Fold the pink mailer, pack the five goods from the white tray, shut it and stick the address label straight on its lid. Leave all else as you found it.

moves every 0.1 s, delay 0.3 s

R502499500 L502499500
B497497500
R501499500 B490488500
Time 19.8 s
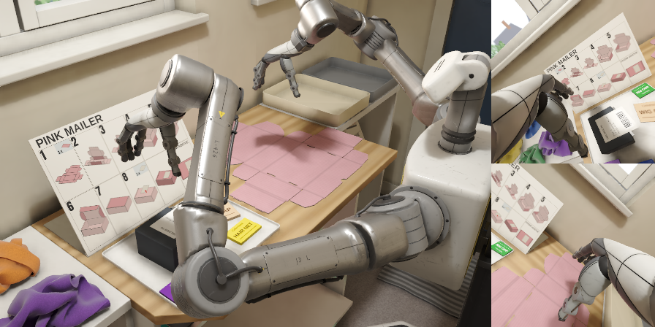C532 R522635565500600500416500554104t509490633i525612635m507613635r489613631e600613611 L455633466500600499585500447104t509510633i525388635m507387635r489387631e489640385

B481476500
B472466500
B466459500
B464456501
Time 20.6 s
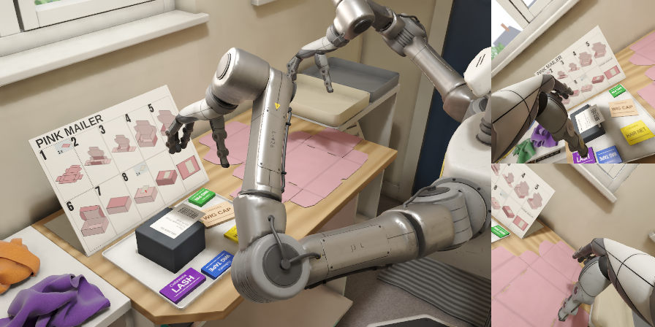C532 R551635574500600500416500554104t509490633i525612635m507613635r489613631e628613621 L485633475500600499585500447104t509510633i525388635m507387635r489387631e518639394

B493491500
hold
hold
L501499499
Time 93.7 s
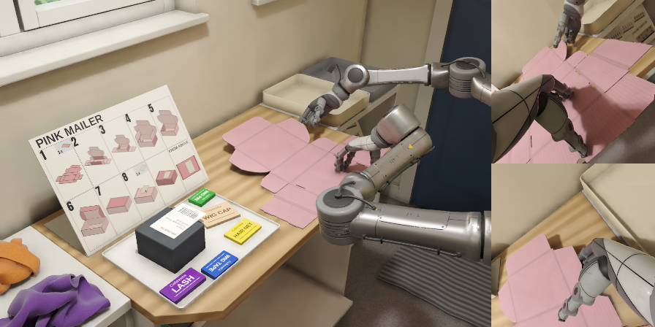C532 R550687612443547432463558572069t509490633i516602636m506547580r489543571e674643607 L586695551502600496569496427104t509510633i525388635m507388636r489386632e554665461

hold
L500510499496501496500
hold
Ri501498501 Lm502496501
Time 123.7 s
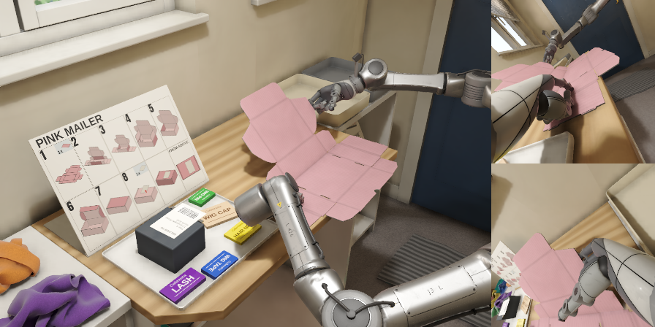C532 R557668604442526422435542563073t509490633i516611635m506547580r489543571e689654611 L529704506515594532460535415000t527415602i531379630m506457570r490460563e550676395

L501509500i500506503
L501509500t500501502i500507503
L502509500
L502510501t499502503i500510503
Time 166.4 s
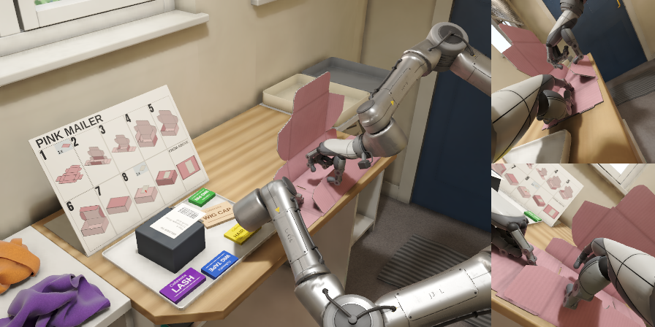C532 R554686534477596516423472557021t515525622i517578624m507547580r489543571e635607571 L529704507516592535461538416000t527415603i531381631m505457569r490460563e550678395

R496506502
R500500501t500500501
R501501500
Li497526505
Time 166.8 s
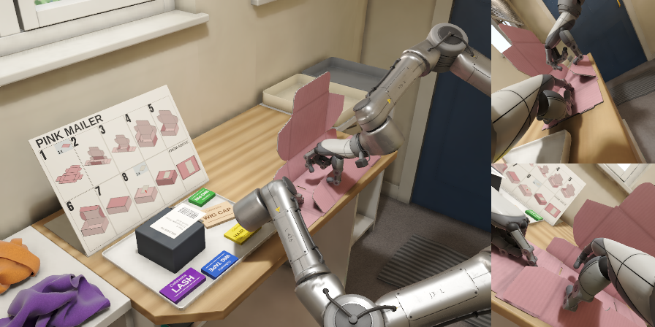C532 R553687534479597515422475557025t515522622i517578624m507547580r489543571e635608572 L529704507516592535461538416000t527415602i531381631m505457569r490460563e550678395

hold
Rt500501501
Lt500500501
Rt500502501
R500502500
Rt500502500
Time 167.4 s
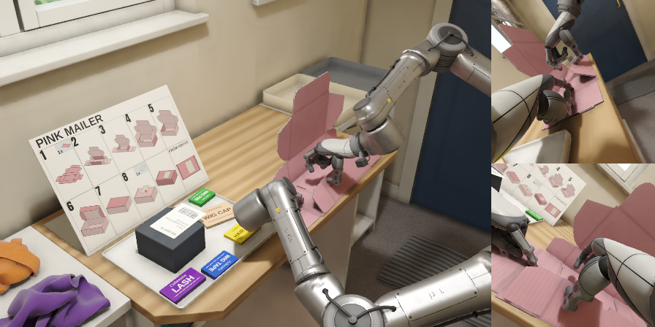C532 R553687534479597515422475557024t515522623i517578624m507547580r489543571e635608572 L529704507517592535461538416000t527415602i531381631m505457569r490460563e550678395

hold
Li498525505
R500502500
hold
Rt500501500 Lt500500499i498525506
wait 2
R501502500t500501500 Lt500500501
R504500498
R508498495t500501500 Li498526506
R513497492499500498500
R515497490498500497500 Lt500501500
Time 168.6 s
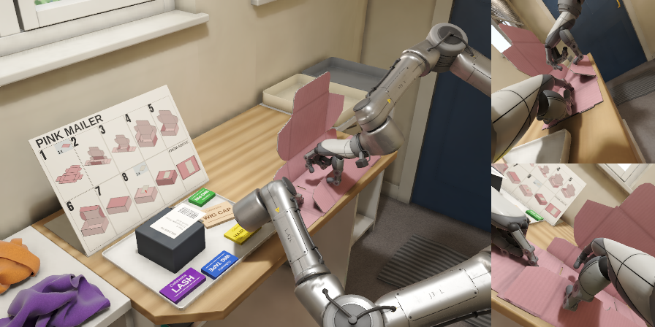C532 R553687534479597515422474557023t515523622i517578624m507547580r489543571e635607571 L529704507517592535461538416000t527414602i531381631m505457569r490460563e550678395

R516500489498500497500
R517503489498500497500
R516505489498500497500 Lt500501501
R515503492497500496500 Li498527506
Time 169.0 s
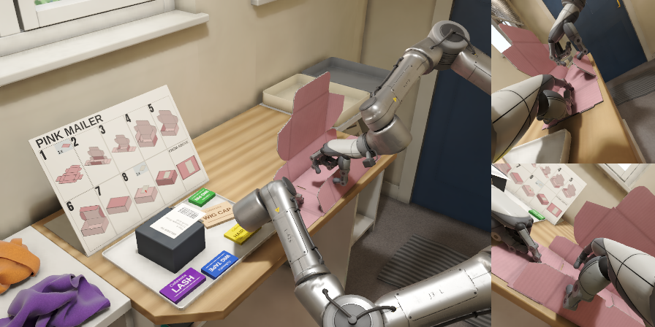C532 R559686530482597513421477557023t515523622i517578624m507547580r489543571e636605571 L529704507517592535461538416000t527414602i531381631m505457569r490460563e550678395

R517490501495500493500t500499500
R522475512493500490500
R529475521492500491500
R534484525494500492500 Lt500501502
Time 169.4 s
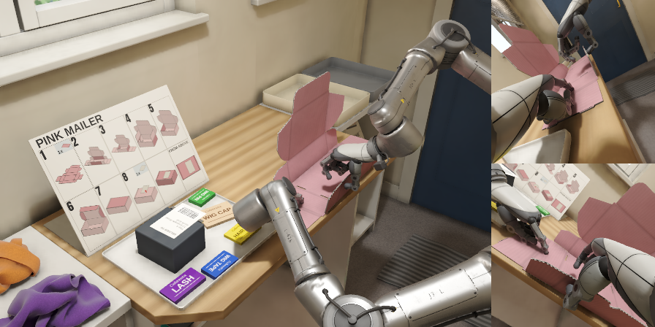C532 R566687526487599509420484558023t515524622i517578624m507547580r489543571e638604573 L529704507517592535461539416000t527415601i531381631m505457569r490460563e550678395

R537492525495500493500 Li497527505
R537495523496500494500
R538497524496500495500 Li497526505
R538499524496500495500e541501522
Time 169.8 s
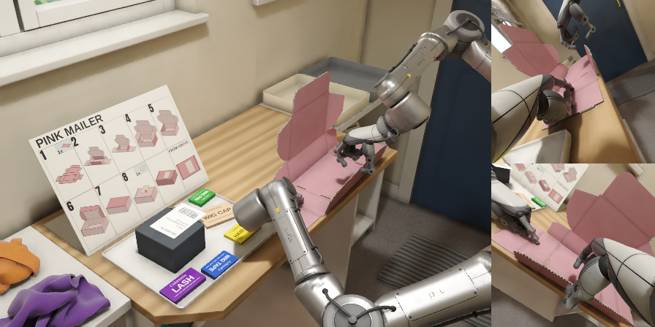C532 R579678534499600500419499559024t515523622i517579624m507547580r489543571e654601585 L529704507517592535461538416000t527415602i531382631m505457569r490460563e550678395

R538499524497500495500
R539499522497500495500
R540499520497500495500
R540499520497500495500
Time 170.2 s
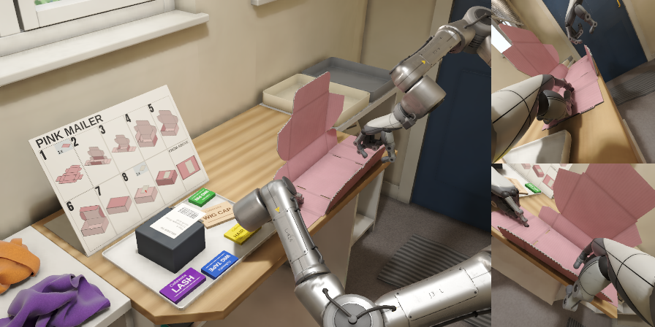C532 R597677545506600494419508559024t515523622i517579624m507547580r489543571e672601595 L529704507517592535461538416000t527415603i531382631m505457569r490460563e550678395

R540498520498500496500 Lt500501500
R540498519498500496500 Li497525506
R535499517498500496500e544504504 Lt500501500
R529500514498500496500 Lt500500501
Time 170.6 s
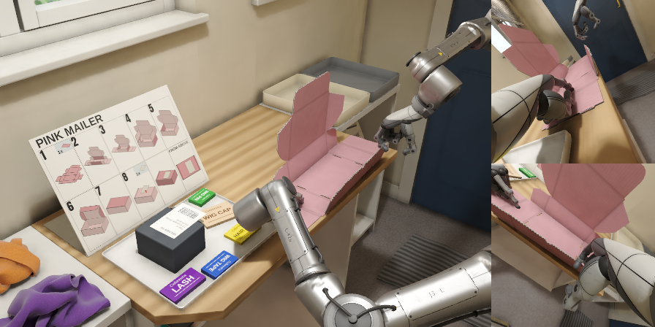C532 R612677553511599491420515558024t515523622i517579624m507547580r489543571e692604602 L529704507517592535461538416000t527415603i531382631m505457569r490460563e550678395

R521499510 Lt500499500i498525505
R515500507499500498500
Li498525505
R502500501
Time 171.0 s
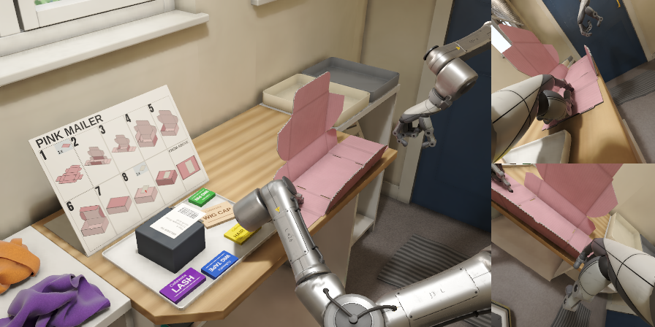C532 R627676560515598488421520558024t515523622i517579624m507547580r489543571e709606603 L529704507517592535461538416000t527415602i531382631m505457569r490460563e550678395

Li498524505
hold
hold
hold
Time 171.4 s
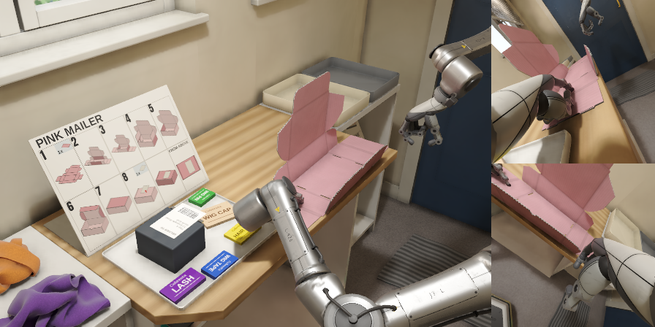C532 R630677561517598487421521557024t515523622i517579624m507547580r489543571e711606603 L529704507517592535461539416000t527415602i531382631m505457569r490460563e550678395

hold
R499499500
hold
Li498524506
R500500499
hold
Rt500503501i499504501m500500501
Rt502517504i500519504m500499516r500499507 Li498524505
Rt508547501i502546501m498531549r498509536
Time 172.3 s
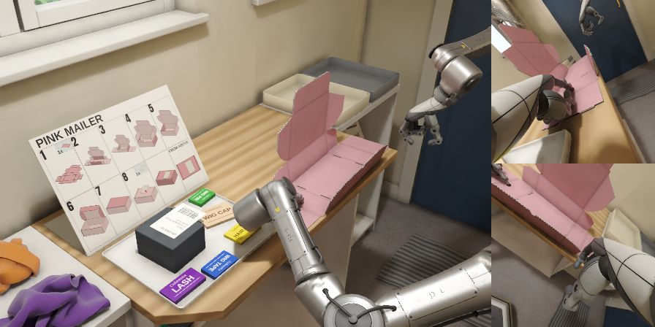C532 R629676561517598487421521557024t515523622i517579624m507547580r489543571e711606603 L529704507517592535461539416000t527415602i531381631m505457569r490460563e550678395

Rt512568485i508561486m497588547r494554557
Rt512560475i511550478m499608512r492601531
Rt508535478i509521486m501577482r494599492
Rt502510492i505509491m501530482r498556474
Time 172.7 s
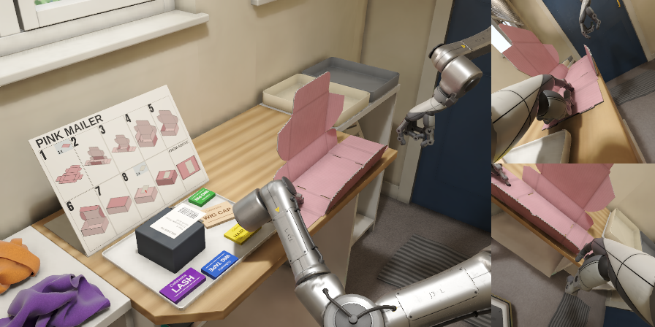C532 R629676561517598487421521557021t522568625i519627624m504583634r487557614e711606603 L529704507517592535461538416000t527415602i531381631m505457569r490460563e550678395

Ri502503497m500505496
Rt499497502i502496505m500472516r501493506
Rt499495501i502483515m500414513r504441525
Rt499491497i502476518m501392468r507395498
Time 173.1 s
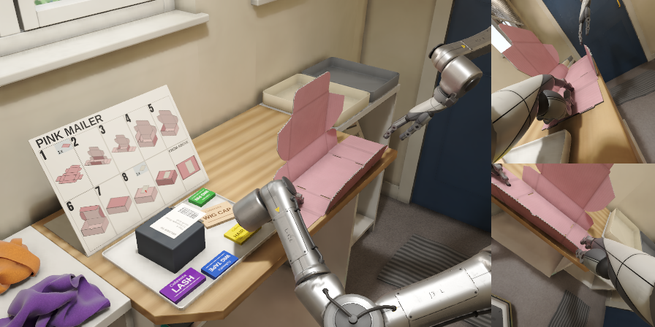C532 R629676561517598487421521557040t529600606i529653607m505659617r481655606e711606603 L529704507517592535461538416000t527415602i531382631m505457569r490460563e550678395

Rt498489497i501475516m501425439r507406450
Rt499492497m501475449r501452438 Li497523505
Rt499495498i500492504r501493463
Ri500496501r501501487
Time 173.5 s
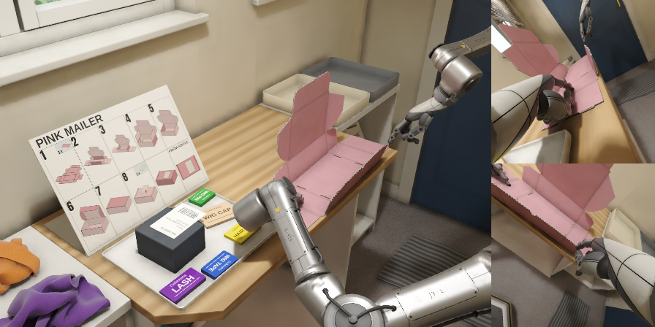C532 R629676561517598487421521557000t528592603i531628627m506545593r488548603e711606603 L529704507517592535461538416000t527415602i531382631m505457569r490460563e550678395

Rt500497500r500501495
R500503500t499497502m500500497r500500497
R500508500t500498501
R499514501501500501500t500499501 Li498524506
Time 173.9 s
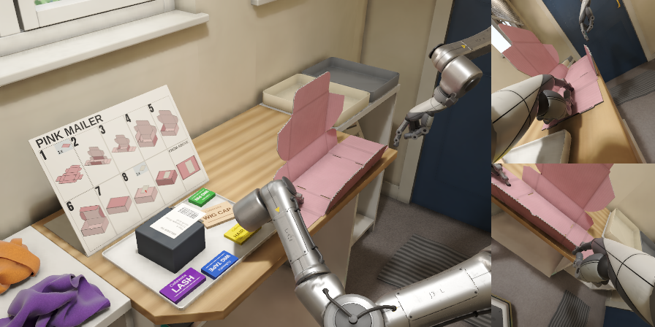C532 R629676561517598487421521557000t528587601i531618631m506543575r489541565e711606603 L529704507517592535461538416000t527414602i531381631m505457569r490460563e550678395

R497520503501500502500m500500497
R492520507500500503500
R485517513498500504500 Li498524506
R480512518496500505500m501500497
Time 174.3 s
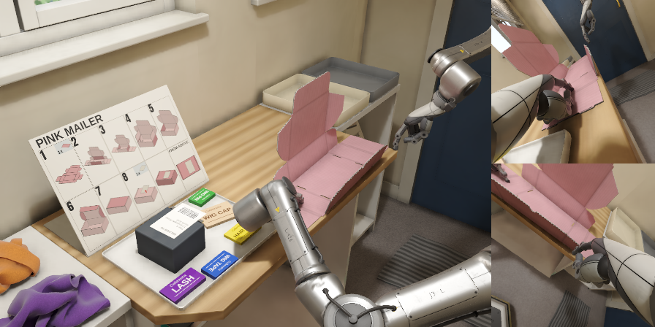C532 R629682562515598488421520558000t527586601i531618631m505543574r489541563e709608604 L529704507517592535461538416000t527414602i531381631m505457569r490460563e550678395

R478505520494500505500
R477499518491500504500i500500501e503506502
R476495512489500503500
R475491505489499500500i500502500m500500498
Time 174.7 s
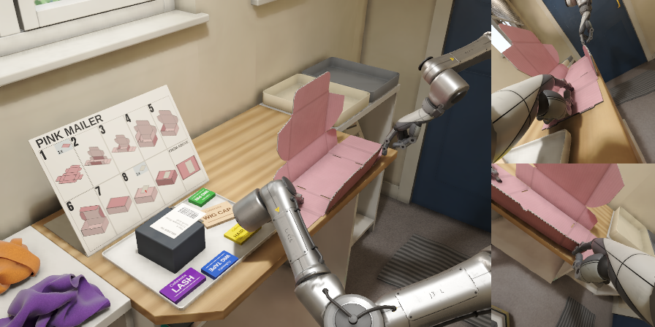C532 R621688568510598482419518556000t527586601i531617631m506543572r489541563e709613606 L529704507517592535461538416000t527414602i531381631m505457569r490460563e550678395

R477488498490498496500
R481487493492498493500i501502499 Li498524505
R485487491495498490500i501502499m500500498
R488487489498498488500
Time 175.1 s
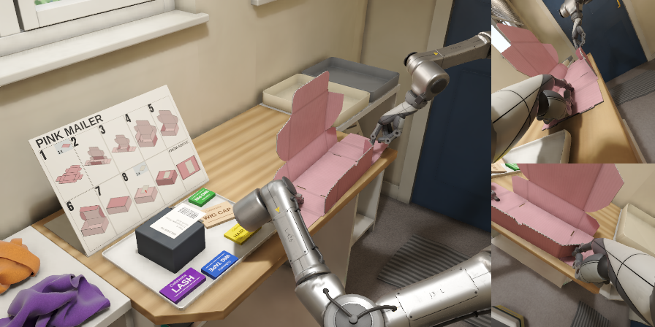C532 R611684571512594467419528551000t527586602i530617632m506543571r489541563e705615607 L529704507517592535461538416000t527414602i531381631m505457569r490460563e550678395

R489489488500498488500i502503498
R490491486502499488500i502503498
R492493484503499488500
R494494482503499490500
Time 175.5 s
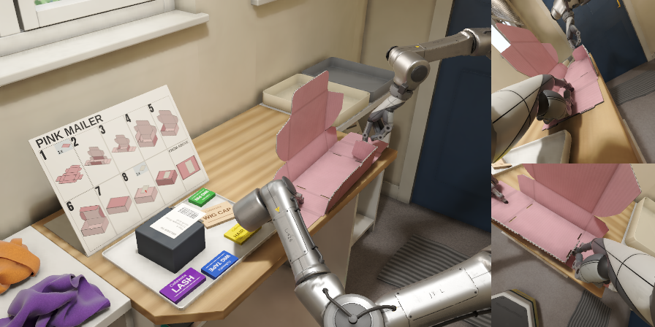C532 R606678566530588464425545548000t527586602i530618631m505543570r489541563e692613605 L529704507517592535461538416000t527414602i531382631m505457569r490460563e550678395

R496498481503499493500
R499500483503500496500i502500500e482492492
R501502487501500498500
R501501492
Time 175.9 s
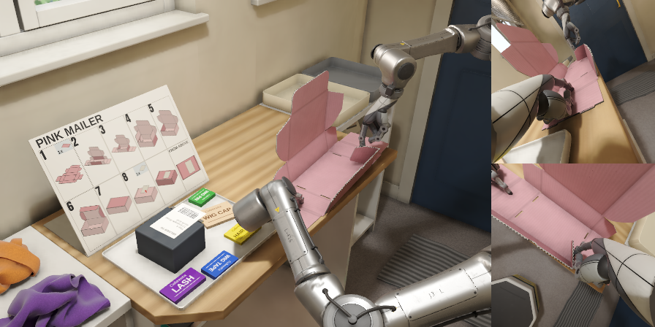C532 R604677559541585468431552549000t527586602i531621630m505543570r489541563e679609601 L529704507517592535461539416000t527414602i531381631m505457569r490460563e550678395

R501501496i501499501
hold
Ri501498501
R500500500i500497501
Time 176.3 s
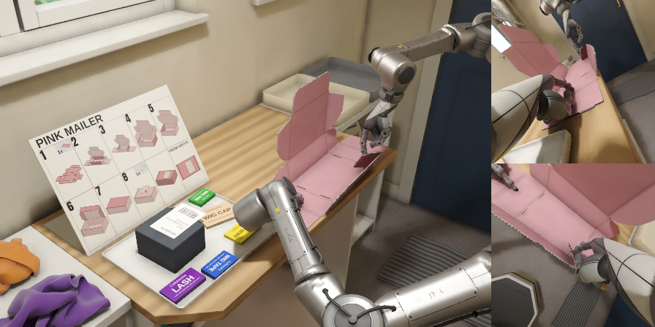C532 R604677555543585468432553550000t527586602i532621630m505543570r489541563e676608600 L529704507517592535461538416000t527414602i531381631m505457569r490460563e550678395

hold
Ri500498501
hold
Li497523506
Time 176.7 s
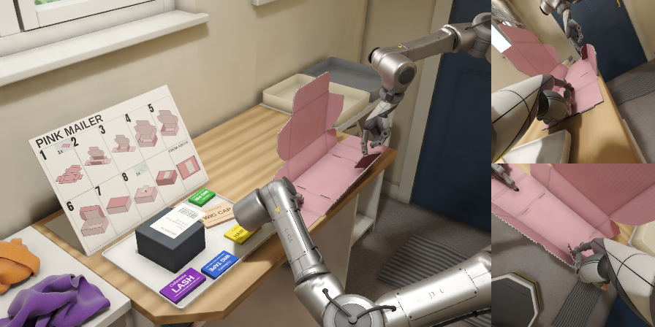C532 R604677555543585468432553550000t527586602i532619631m505543570r489541563e676608600 L529704507517592535461538416000t527414602i531381631m505457569r490460563e550678395

R501500499
R503501496500499500500
R504502495
R503502495i500499500
